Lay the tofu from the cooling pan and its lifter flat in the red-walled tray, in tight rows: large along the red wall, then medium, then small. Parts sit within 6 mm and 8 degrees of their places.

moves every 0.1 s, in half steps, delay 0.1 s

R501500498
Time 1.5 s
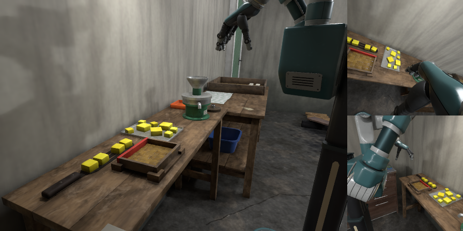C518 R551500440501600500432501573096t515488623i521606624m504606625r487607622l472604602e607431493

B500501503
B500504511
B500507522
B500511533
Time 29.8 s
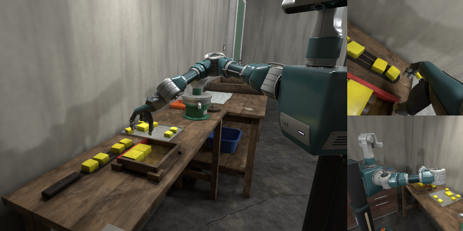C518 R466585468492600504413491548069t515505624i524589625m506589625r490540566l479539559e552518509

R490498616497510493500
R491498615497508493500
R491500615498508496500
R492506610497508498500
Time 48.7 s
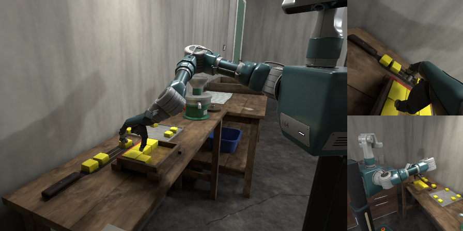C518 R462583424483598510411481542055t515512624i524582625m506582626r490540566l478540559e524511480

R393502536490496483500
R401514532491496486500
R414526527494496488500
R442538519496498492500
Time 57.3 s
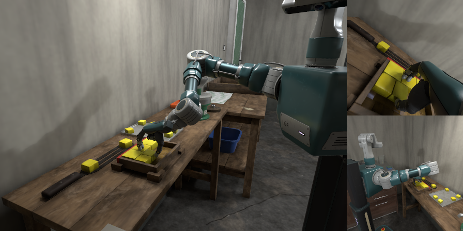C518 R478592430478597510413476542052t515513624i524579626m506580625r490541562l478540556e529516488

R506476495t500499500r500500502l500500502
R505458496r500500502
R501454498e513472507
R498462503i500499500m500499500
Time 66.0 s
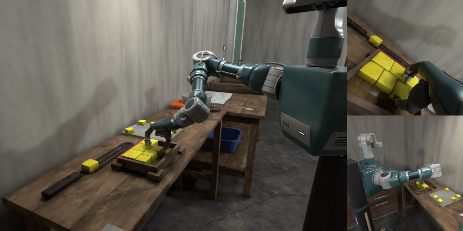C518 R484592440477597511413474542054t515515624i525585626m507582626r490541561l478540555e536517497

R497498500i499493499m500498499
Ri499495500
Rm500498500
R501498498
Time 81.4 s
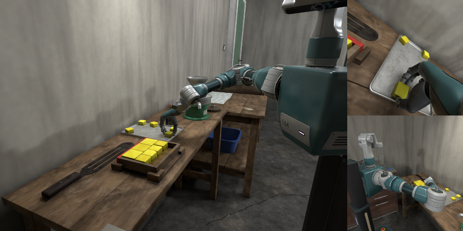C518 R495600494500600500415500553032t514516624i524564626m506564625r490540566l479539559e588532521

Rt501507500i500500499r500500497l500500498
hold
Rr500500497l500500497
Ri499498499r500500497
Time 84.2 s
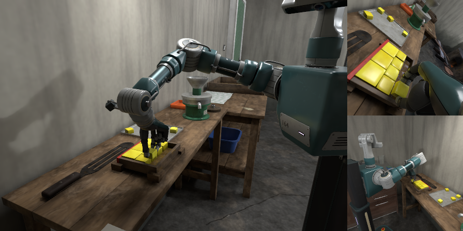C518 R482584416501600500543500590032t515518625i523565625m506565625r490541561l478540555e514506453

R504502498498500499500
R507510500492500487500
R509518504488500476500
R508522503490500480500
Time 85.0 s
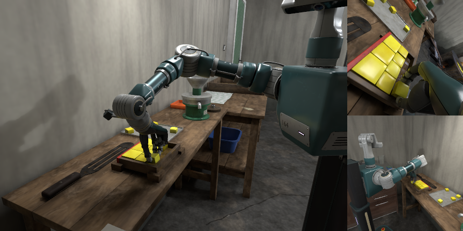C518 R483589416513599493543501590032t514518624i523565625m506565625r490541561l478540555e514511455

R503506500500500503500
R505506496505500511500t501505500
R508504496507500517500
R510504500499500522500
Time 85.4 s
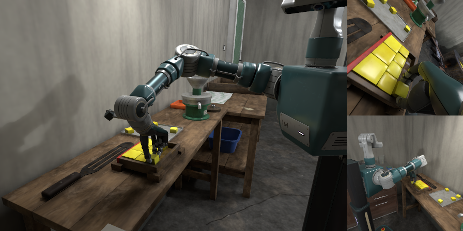C518 R483590416508600495543501590032t514518624i523565626m506565625r490541561l478540555e514511455

R509506504485502521500
R509504509476502520500
R509506509474500516500
R508506506472500515500
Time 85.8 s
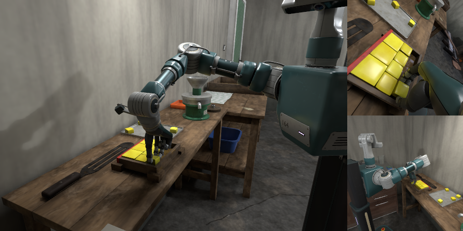C518 R484592417494598484543517589032t514519625i523565626m506566625r490541561l478540555e516509463

R506506505473500513500
R503506502484500508500
R502506497t501503500m500499500
Rt500501500i500499500
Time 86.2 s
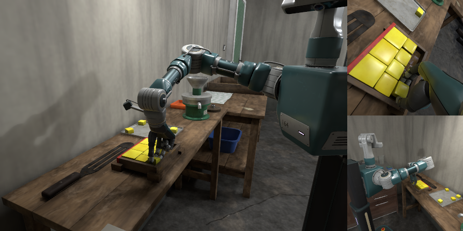C518 R485593418487594470541533585032t514519625i523565626m506566625r490541561l478540555e521511474

R501502496t500499500i500501500m500501500
Rt500499500i500502500
Rt500498500i500502500m500502500
Rt500497500i500503500m500503500
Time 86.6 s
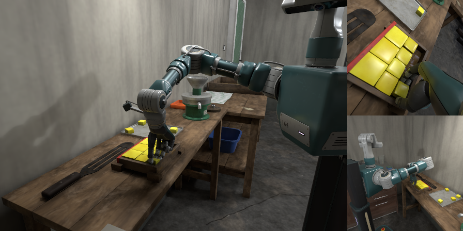C518 R485594417487594470541533585034t514517625i524567626m506567625r490541561l478540555e521511474

Rt500497500i500503500m500504500
Rt500499500i500506500m500505500r500500502l500500501
Rt500503500m500504500r500499503l500500502
Rt501505500r500499504
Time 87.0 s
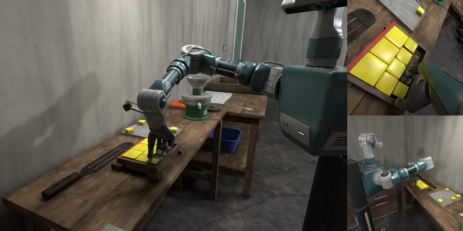C518 R485594417487594470541533585042t514515625i524572626m506572625r490541562l478540556e521511474

Rr500500502l500500502
Rr500500502
hold
Rl501499502
hold
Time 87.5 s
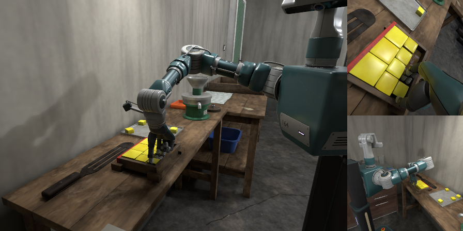C518 R485594417487594470541533585039t515519625i524574626m506573625r490540565l479540559e521511474

R501498498l501499501
R498496496
R494494491500498500500
R495496486
R496498485
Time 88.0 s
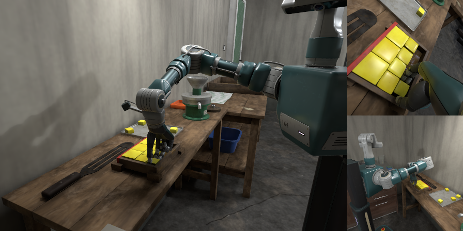C518 R483593416487594469540533585039t515519625i524574626m506573625r490540566l479539559e520511473

R498500489
R499500492
Rr500500501
hold
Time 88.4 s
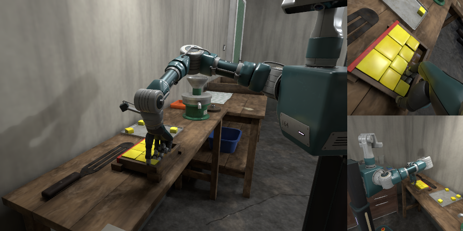C518 R483593415487594470540533585039t515519625i524574626m506573625r490540566l479539559e519511471

hold
R503498502t500497500i500503500m500504500
R505492504
R505474504e506482502
R503456500
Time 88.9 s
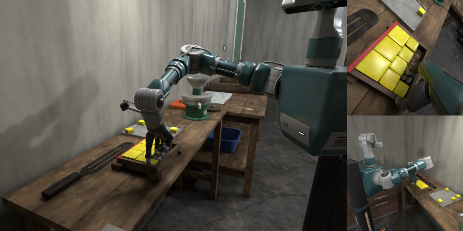C518 R483592415487594469540533585044t515517625i524576626m507577625r490540566l479539559e520511472

R502450497
R502458504
R497476538503492500500
R494490577506484499500
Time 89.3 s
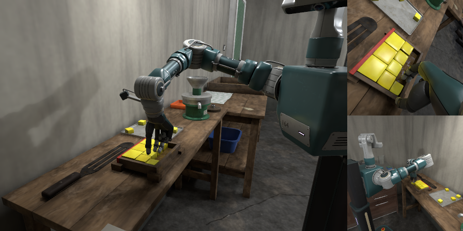C518 R483583416487594470540533586045t515517625i524577626m507577625r490540566l479539559e522506473

R493496606507476497500
R493498616510470497500
R493498619511466498500e547502561
R493498619511464498500e551500559
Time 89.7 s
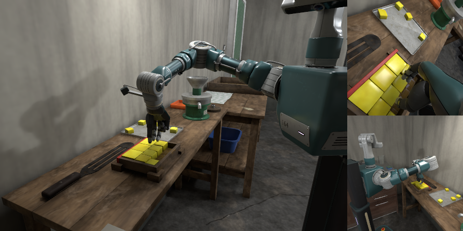C518 R481583439494596473523528593045t515517625i524577626m507577625r490540566l479539559e529506485

R492498617513462499500
R492500617514460501500
R492500617513460502500e560530561
R493498619513460502500e566534560
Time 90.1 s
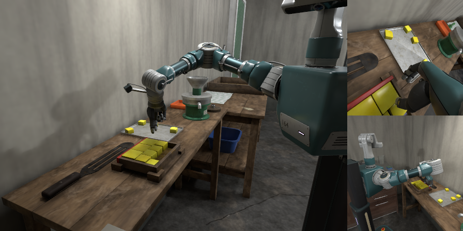C518 R479583465502598480496520598045t515517625i524577626m507577625r490540566l479539559e541508498

R493498619515458503500e569544558
R493498619514458505500e571544551
R493500619513460507500
R493498619513462507500
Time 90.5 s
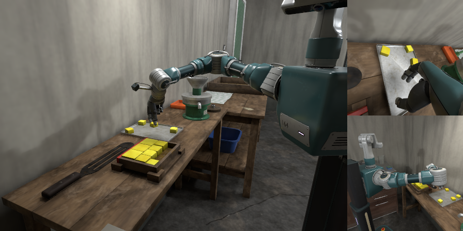C518 R477583490504599489466512593045t515517625i524577626m507577625r490540566l479539559e555516510

R493498619510464507500
R493502619510466507500
R494512614510468507500
R495524603507472507500
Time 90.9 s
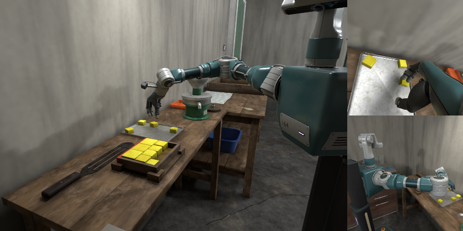C518 R476584516502600497443504582045t515517625i524577626m507577625r490540566l479539559e569522517

R497534572504482505500
R499538539504490505500
R499524512502494504500
hold
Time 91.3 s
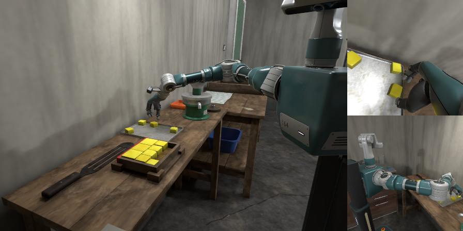C518 R475591530499600500433500574045t515517625i524577626m507577625r490540566l479539559e574526519

R500498497
hold
R501502498
R501518498502498501500
R501534498502494501500
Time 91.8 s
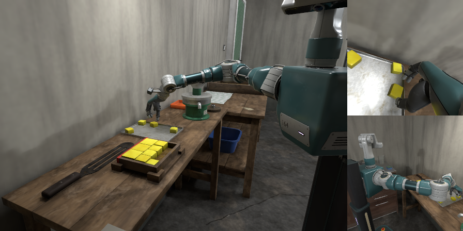C518 R474592530499600500433500574045t515517625i524577626m507577625r490540566l479539559e574527519

R500538497
R500528497
R501514498
hold
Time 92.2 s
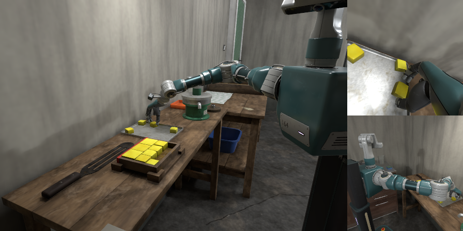C518 R474599530499600500431499572045t515517625i524577626m507577625r490540566l479539559e573528518

hold
Rt500505500i500496500m500497500
Rt500507500i500494500m500495500
Ri500494500m500495500
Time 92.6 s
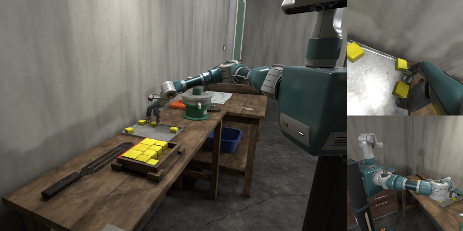C518 R474599530498600500431499572041t515519625i524574626m506576625r490540566l479539559e573528518

Rt500506500i500494500m500495500
Rt500505500i500494500m500495500
Rt500500499i500499500m500495500
Rt500505499i500497499m500499500r500500499
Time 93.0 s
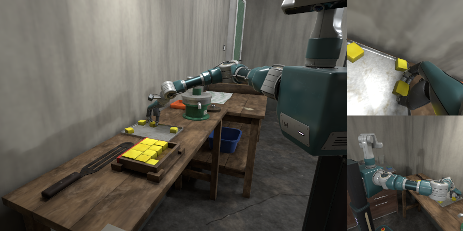C518 R474599530498600500431499572032t515523625i524569626m507570626r490540566l479539559e573528518

Rt501507498i500497499m500499499r500500497l500500498
Rt501508499i500496499
Rr500500497l500500497
Ri499496499
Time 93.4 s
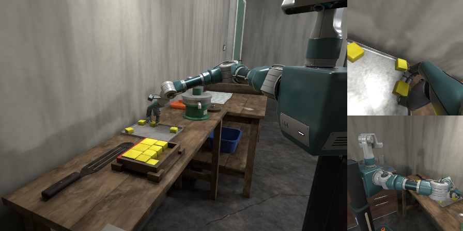C518 R474599530498600500431499572031t515523625i524569626m507571625r491540564l479539558e573528518

hold
Rr499501498l500501499
R502494497
R502476497
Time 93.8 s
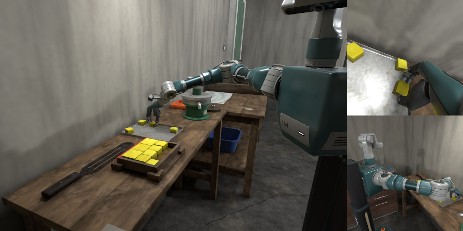C518 R474599530498600500431499572031t515524625i524569626m507571625r490540561l479540556e573528518

R504452491500502500500
R506432465500510500500
R508428431500520500500
R511448399501530498500
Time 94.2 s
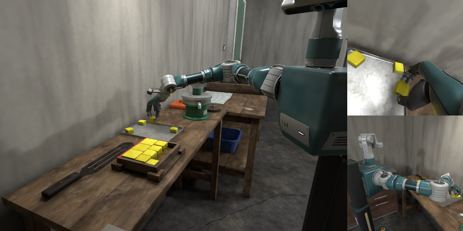C518 R475589525498600500434499576031t515524625i524569626m507571625r490541561l478540555e574527519

R513476379501536498500
R512492371501540498500
R515498370498542499500
R515498370498546499500
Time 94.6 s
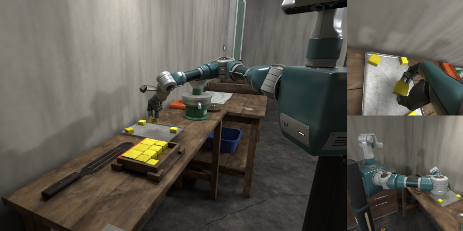C518 R477584501499600501456499590031t515524625i524569626m507571625r490541561l478540555e565523516

R516500368500548497500e403476447
R516500368500548497500e399476435
R516500368500548497500e402482427
R516500368498548499500e406474415
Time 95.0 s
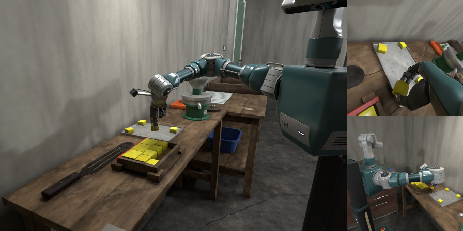C518 R480584474500600501489499599031t515524625i524569626m507571625r490541561l478540555e546518505

R516500368498546499500e415460406
R516500368498544499500e423454395
R516498371498542499500e431464391
R515500373498538499500e443472395
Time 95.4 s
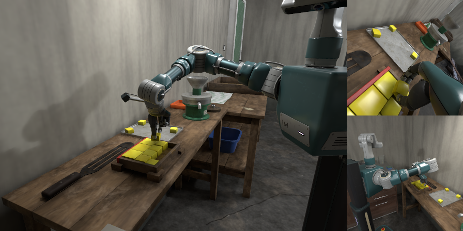C518 R484584448500600501522499598031t515524625i524569626m507571625r490541561l478540555e528511486

R514502382498534499500e453486402
R512508405498524499500e465502425
R511512434498514499500e476512451
R507508466e489506475
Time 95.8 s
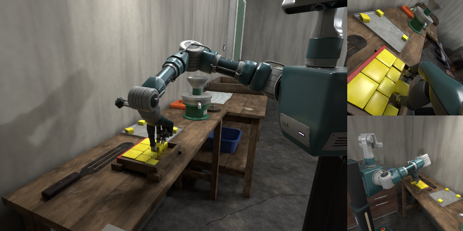C518 R486585426501600500541499591031t515524625i524569626m507571625r490541561l478540555e518507466

R505502486e496504492
R502498497500502500500
hold
R501500498500500500500
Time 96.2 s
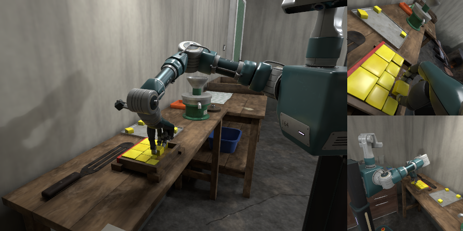C518 R487586423501600500543499590031t515524625i524569626m507571625r490541561l478540555e517508463

R502500497498500499500
R498500499495502486500
R497504500490504476500
R497512500492504480500
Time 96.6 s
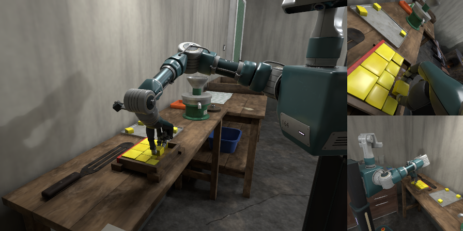C518 R486586423508600498544499590031t515524625i524569626m507571625r490541561l478540555e516509463

R501518498
R501512498
R497502500
R497502500
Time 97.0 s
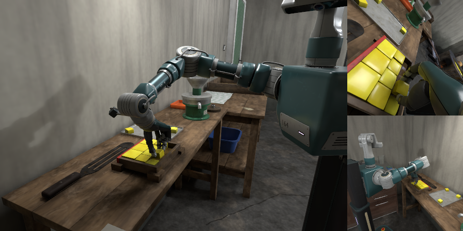C518 R486589423514599495545498589031t515524625i524569626m507571625r490541561l478540555e515513462

R501506498500500503500
R505506496505500511500
R508504496507500517500
R510504500498500523500
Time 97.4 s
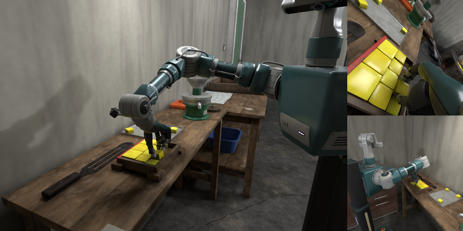C518 R486590423509600497545499589031t515524625i524569626m507571625r490541561l478540555e515513462

R512504504486500522500
R511504508477500518500
R509504509474500516500
R507506507473500513500
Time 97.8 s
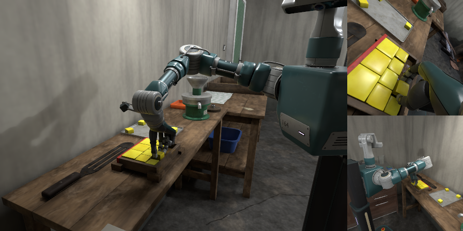C518 R487591424495599486545515588031t515524625i524569626m507571625r490541561l478540555e519511470

R505506506475500511500
R503506502
R502506497493500503500t501504499i500497499
R502506494t500501500i500499500m500499500
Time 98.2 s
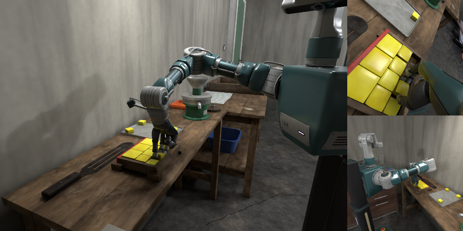C518 R488593425488595472543530585031t515524625i524569626m507571625r490541561l478540555e524513480

Rt500499500i500501500m500501500
Rt500499500i500502500m500502500
Rt500498500i500502500m500503500
R501498498t500498500i500503500m500503500
